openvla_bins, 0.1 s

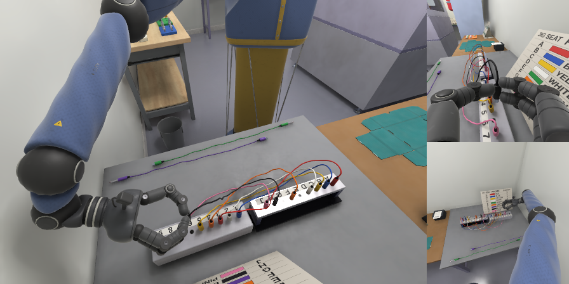R -61 182 454, 94 19 29, 3 78 -63, 6, tips 0 -16 158, 15 10 160, -15 14 160. Base. Camera 652, -5 -68 -73

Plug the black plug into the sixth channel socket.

129 139 140 127 133 123 0 128 128 128 128 128 128 128 128 128 128 128 128
